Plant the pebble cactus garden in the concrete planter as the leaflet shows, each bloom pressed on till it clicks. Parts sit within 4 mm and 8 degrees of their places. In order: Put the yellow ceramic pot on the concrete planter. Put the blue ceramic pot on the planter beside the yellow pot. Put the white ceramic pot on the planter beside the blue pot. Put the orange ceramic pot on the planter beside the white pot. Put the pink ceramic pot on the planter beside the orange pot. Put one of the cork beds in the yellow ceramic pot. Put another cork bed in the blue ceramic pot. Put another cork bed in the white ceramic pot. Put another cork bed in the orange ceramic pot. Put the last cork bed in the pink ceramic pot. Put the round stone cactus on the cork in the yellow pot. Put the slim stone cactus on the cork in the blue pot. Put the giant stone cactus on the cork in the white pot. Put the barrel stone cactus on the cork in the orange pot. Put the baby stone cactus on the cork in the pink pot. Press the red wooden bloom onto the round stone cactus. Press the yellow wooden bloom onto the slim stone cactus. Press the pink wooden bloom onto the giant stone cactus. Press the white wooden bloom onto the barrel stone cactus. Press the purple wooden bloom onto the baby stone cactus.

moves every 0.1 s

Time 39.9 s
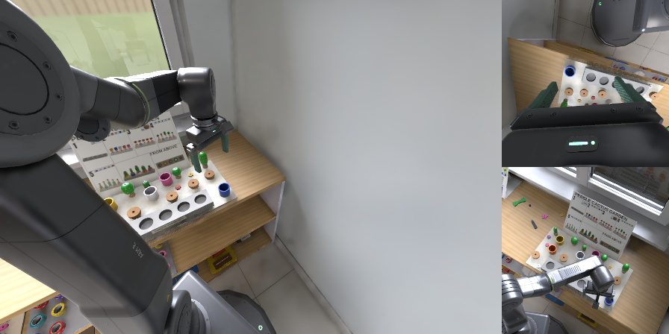C543 R464601364500600500440500420110e449510279

R457517501500503500500
R451520501500504500500
R449520501501505501474
R449520501501505501500
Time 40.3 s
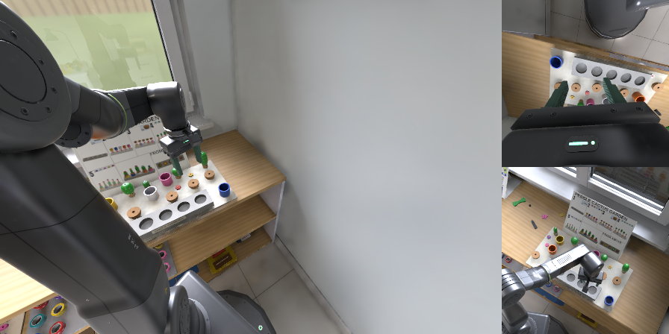C543 R443610365500600500435500424067e446511281

R449520501500504501500
R448521501500504501500
R448520501500505500500
R449520501500505500500
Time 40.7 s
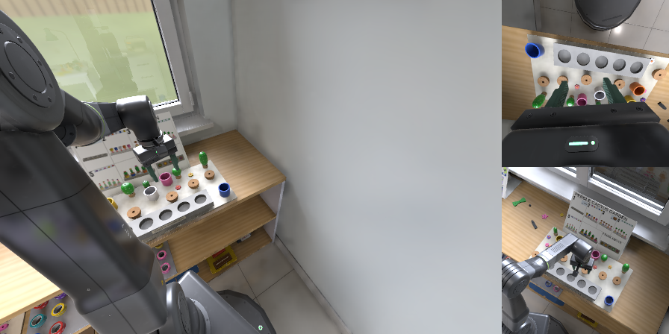C543 R420619366501600500430501429067e439512288

R449520502500504501500
R449520501500504501500
R449520501501504501500
R449520501501504501500
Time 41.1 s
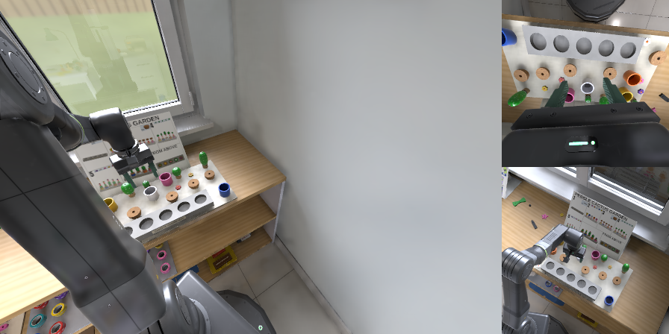C543 R401627367501600500426501433067e428516295

R449520502500505501500
R449520502500505501500
R449521502500504501500
R450520501500504501500
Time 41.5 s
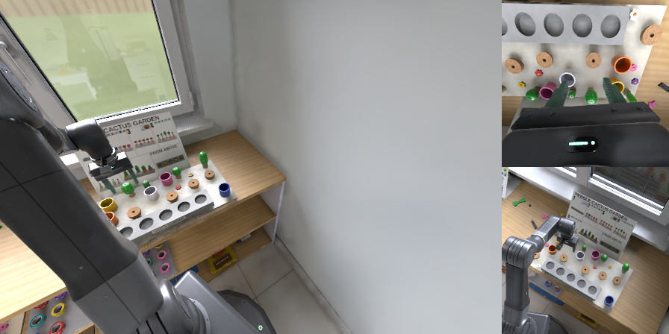C543 R376638368501600500421500439067e414523303

R450520501500505501500
R450521501500505501500
R451522501501504501500
R456521501501504501500
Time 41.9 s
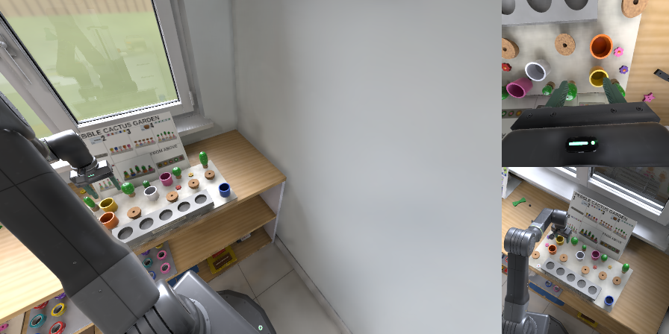C543 R356646368500600500417500444067e400532308

R463520501500503501500
R476520501500502500500
R488521500
R496518500
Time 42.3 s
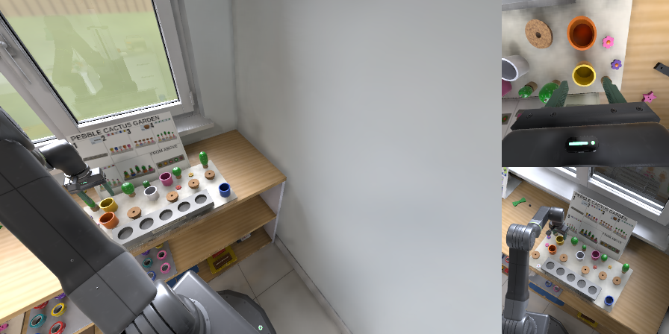C543 R345657369501600500415501447067e390541311

R500513500
R501507499
hold
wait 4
R501498499
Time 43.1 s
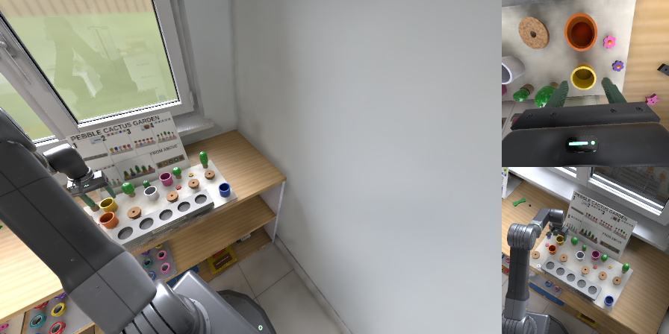C543 R345660369500600500415500447067e389542312

hold
hold
hold
R502505499
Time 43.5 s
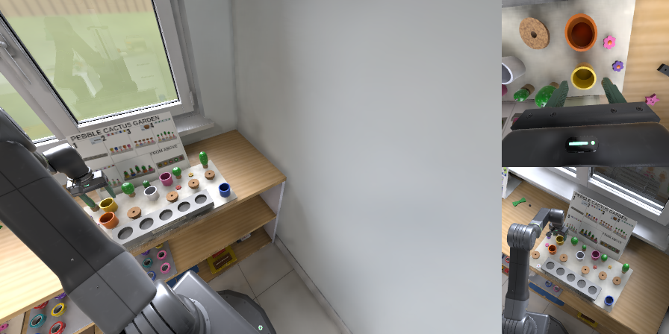C543 R345659369500600500415500447067e389542312

R504512498
R503516498
R502516499
R501512499
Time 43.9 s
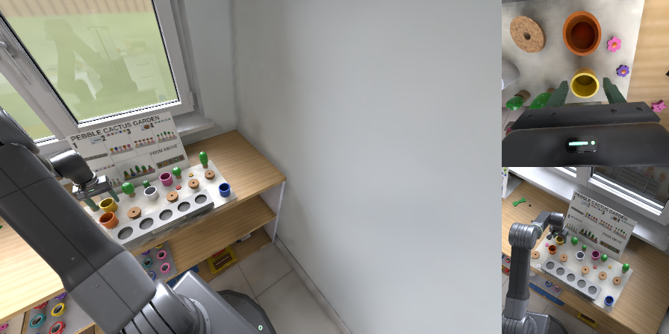C543 R346666368500600500415500447067e387545314

R501507499
hold
hold
R501499500500501501474
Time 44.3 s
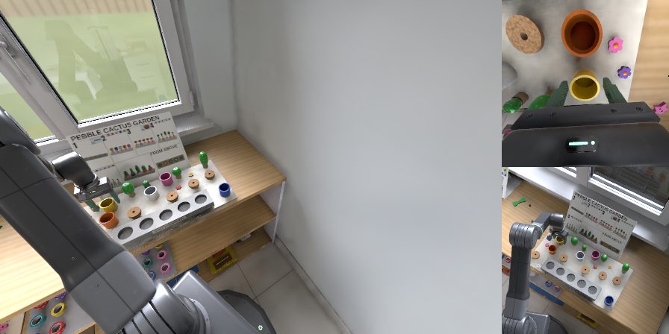C543 R346668368500600500415500447067e387546314

hold
R500499499500500500500
R500499499
hold
